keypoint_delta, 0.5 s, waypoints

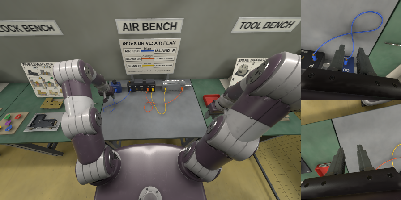R 358 582 299, 0 100 5, -100 0 -3, 31. L -306 663 508, -2 97 22, -100 -1 -4, 31. Base. Camera 783, 0 81 58, 100 0 0

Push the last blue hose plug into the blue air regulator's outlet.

R499500499502500502502500502 L501475407501503480501503480 B500500500
